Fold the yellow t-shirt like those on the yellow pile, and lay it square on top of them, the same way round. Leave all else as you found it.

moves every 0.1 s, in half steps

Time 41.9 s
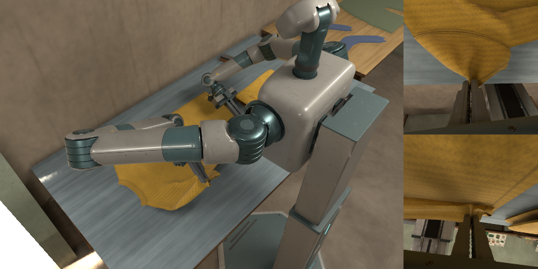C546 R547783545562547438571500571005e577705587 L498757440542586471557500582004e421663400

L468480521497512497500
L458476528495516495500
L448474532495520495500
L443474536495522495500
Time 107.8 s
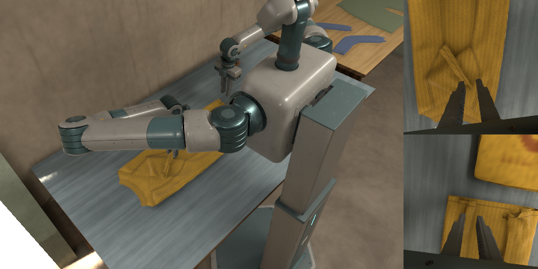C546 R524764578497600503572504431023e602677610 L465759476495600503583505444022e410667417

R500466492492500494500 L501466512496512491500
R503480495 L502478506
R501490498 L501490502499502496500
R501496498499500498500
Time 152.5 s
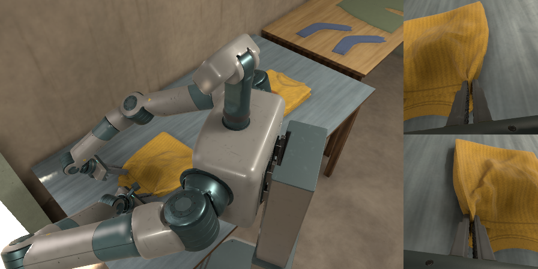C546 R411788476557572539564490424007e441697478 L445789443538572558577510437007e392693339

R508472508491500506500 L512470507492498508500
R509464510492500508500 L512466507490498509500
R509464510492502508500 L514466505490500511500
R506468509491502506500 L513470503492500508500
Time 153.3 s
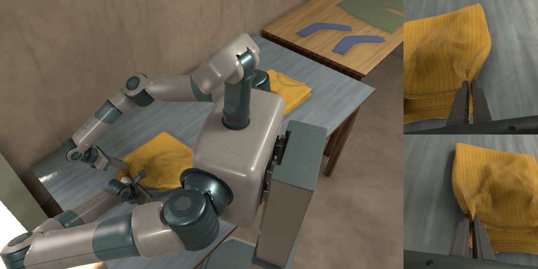C546 R412780478553578533564488424007e442688493 L448781444532579552577510437007e392693340

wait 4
L502498499
hold
R504496499499500502500 L502494499499500502500
R504492501497500505500 L504490501497500505500
R505484505492500510500 L509480502492500508500
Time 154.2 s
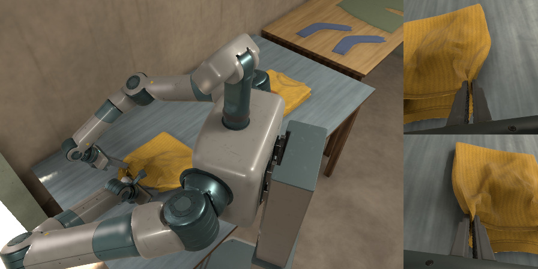C546 R412780478552579533565489424007e442687495 L448780444532579552577511437007e392693340

R507476511489498513500 L511472503487500512500
R510468514484498519500 L514464507481502515500
R515464517483498521500 L517460510480502518500
R518460520481500522500 L520456513478502520500
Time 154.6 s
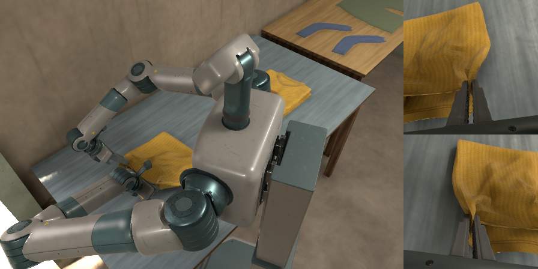C546 R413775480543586527567490426007e447681507 L449775445526586544575511435007e390688348

R520460522479500522500 L522458515476502521500
R520460522479500522500 L525458516476502521500
R522462521479500522500 L525460516476500521500
R525462523479500522500 L528460520476500521500
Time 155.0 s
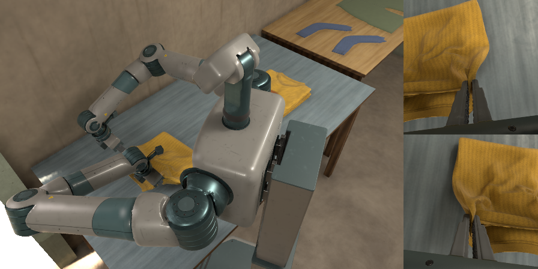C546 R416769484531594516568490428007e456674524 L453768448515594531573511433007e390680366

R532462527477500523500 L533460522476500521500
R537460532477500523500 L536460528477500523500
R540458535477500523500 L541460531477500523500
R544460534478500520500 L544464534477500523500e555446632
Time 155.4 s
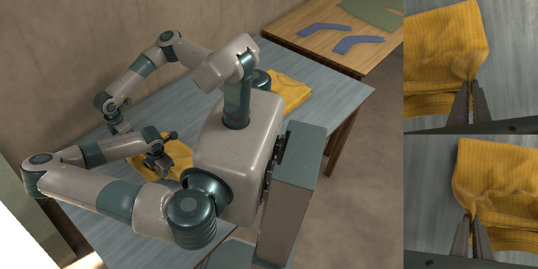C546 R422762489517598503570490429007e472670540 L459761453502598518572511432007e396670388

R546466535478500520500 L546468535479500522500e565452628
R549472539478500520500 L549474539479500522500e575458627
R552476540476500521500 L552480540479500522500
R556480541478500520500 L556484539478500520500
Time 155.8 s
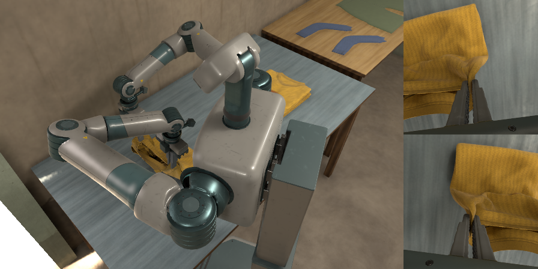C546 R430757496504599490571490431007e492669553 L467757460489599505571511430007e409663411

R558484539480500520500 L558486539480500520500
R554488533484500517500 L554488533484500517500
R546492525487500512500 L544492526487502514500e560542557
R533494516490500509500 L531494517490500509500e538546534
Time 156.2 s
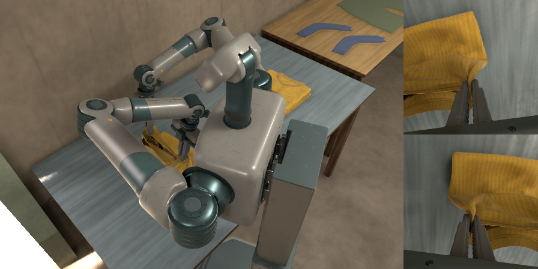C546 R439755503493598479572490432007e513670561 L476755467478597494570511429007e423662427

R519496508 Le521540517
Re516494504 L504498501499500502500
hold
L501498498
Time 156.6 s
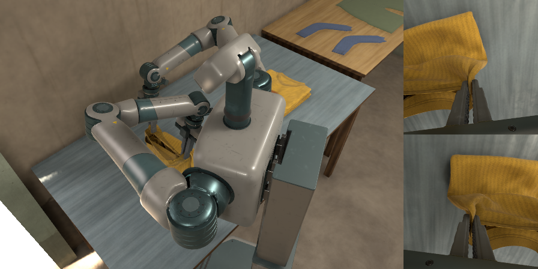C546 R441754504491597477572490432007e518669562 L478754468477597491569510429007e426666429

hold
hold
hold
hold
R498498494 L498498494
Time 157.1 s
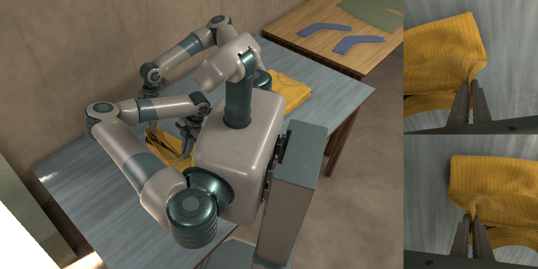C546 R442755504492597477572490432007e518669562 L478755468477597491569510429007e426666429

hold
R498498494
hold
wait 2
R501498496
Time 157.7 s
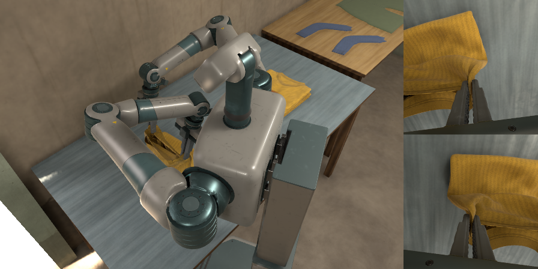C546 R441755504492597477572490432007e517669562 L478755467476597491569510429007e425666429

R498498494 L501498496 B500500499
R496498493500498500500 L498498494 B500500498
R494498491 L496498493500498500500 B500500496
R493498489500496500500 L494498491 B500499495
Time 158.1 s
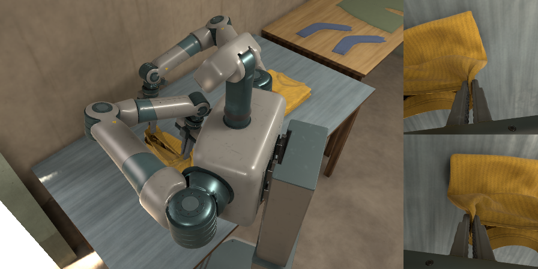C546 R441755504492597476572490432007e517669562 L478755467477597491569510428007e425666429

R490498486 L493498489500496500500 B500499493
R488498485500496500500 L491498488 B500499492
R485498481500496500500 L488498487500496500500 B500499491
R479496476500494500500 L486498485500496500500 B500498490
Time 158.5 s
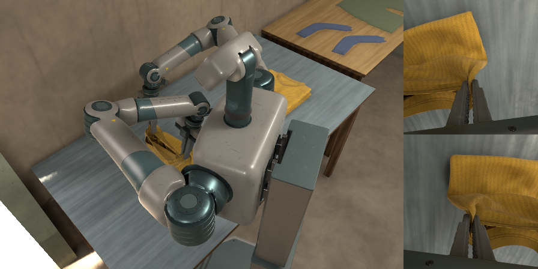C546 R441755504492597476572489432007e518670562 L478755468477597491569510428007e424666431

R477496475501494502500 L485498483500494500500 B499498488
R477498475501494502500 L485498481500494500500 B499498487
R476498471501494502500 L484498479500492500500 B500498486
R471498468500494500500 L482498478500492500500 B500498485
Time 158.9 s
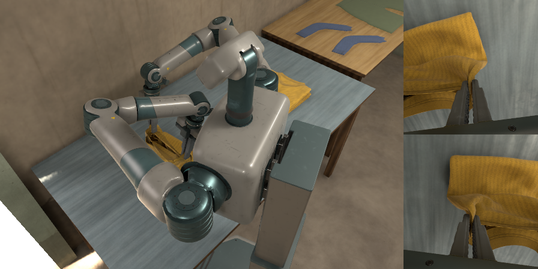C546 R442755504491597476572490432007e519670562 L478755468477597491569510428007e423666433

R467498467500492500500 L477500477500492500500 B500498483
R466498465500492500500 L477500475500492500500 B500498482
R466496464500490500500 L477498475500492500500 B500498482
R465496462500490500500 L476498473500490500500 B499497481
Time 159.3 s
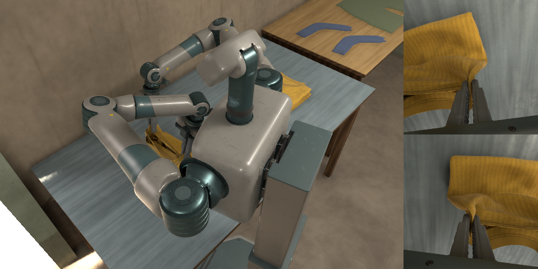C546 R442755504492597476572489432007e520671561 L478755468477597492569510428007e422666436

R462496458500490500500 L474498472500490500500 B499497480
R460498457501490502500 L474498472500490500500 B500497479
R457498455501490502500e439502479 L472498470500490500500 B500497478
R455498456502490501500e436500477 L469498469500490500500 B499497477
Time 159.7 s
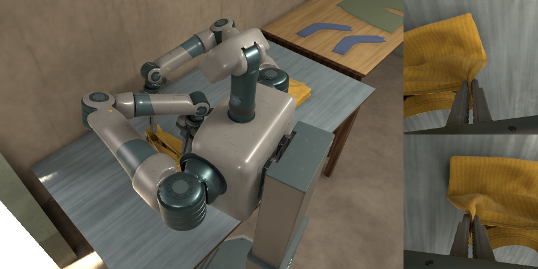C546 R442755505491597476572490431007e521672560 L479755468477597492569510428007e420666440

R455498456500488500500e436498477 L469498469500488500500 B499497477
R456498452500488500500e436504476 L471496466500488500500 B500497477
R454498452500488500500 L469498467500488500500 B500497476
R452498453501488502500 L467498467500490500500 B499496475
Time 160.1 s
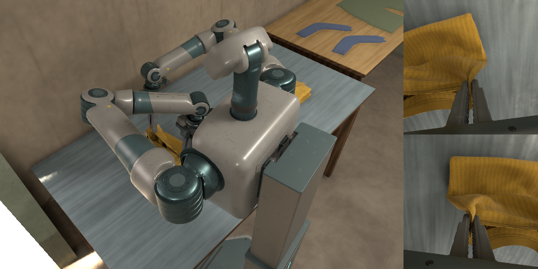C546 R442755505491597476572490431007e522672558 L479755468477597492569510428007e418666445

R452498453501488502500 L467498467501488502500 B499496475
R454496450501488502500 L469498467499488502500 B500497476
R452496451500488500500 L468498465498488501500 B500497475
R449498449500488500500 L466498464500488500500 B499496475
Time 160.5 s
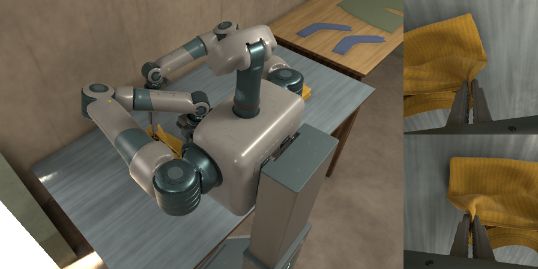C546 R443755505491597476572490431007e524673556 L479755468476597492568510428007e418665450

R449498449500488500500 L466498465500488500500 B499496475
R451498449501488502500 L469498467500488500500 B500497475
R452496451501488502500 L467498467500488500500 B500497475
R452498451502488499500 L466500465500488500500 B499497476
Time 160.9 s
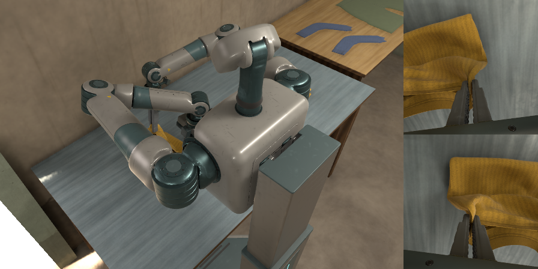C546 R443755505491597476572490431007e526674554 L479755468477597492568510428007e416665455

R452498453502488499500e434498468 L466498465500488500500 B499497476
R454498452500488500500 L469498467500488500500 B500497476
R455496454501488502500 L469498469500488500500 B500497477
R455498456501490502500 L470498471498490501500 B500497478
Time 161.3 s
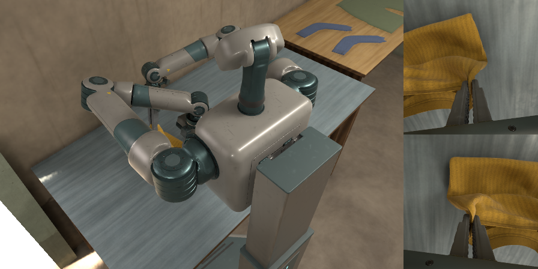C546 R443755505491597477572490431007e527674550 L479755468477597492569511428007e415666460

R455498456500490500500 L471498468498490501500 B499497478
R458498457500490500500 L472498470500490500500 B499497478
R460498457500490500500 L473498470500490500500 B500497479
R463498460501490502500 L474498472500490500500 B500497480
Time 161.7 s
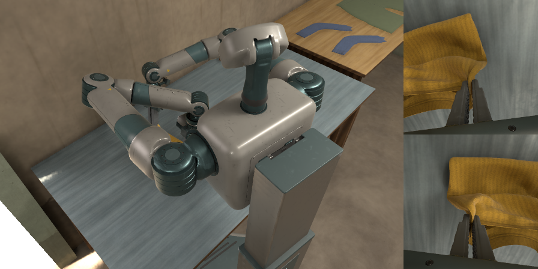C546 R443755505491597477572490431007e528675547 L479755468477597492568510428007e415666464

R463498462501490502500 L475500476500490500500 B500497481
R464498466501492502500 L475500476500492500500 B499497482
R466496465500492500500 L477498477501492502500 B500498483
R469498469500492500500 L480498478501492502500 B500498484
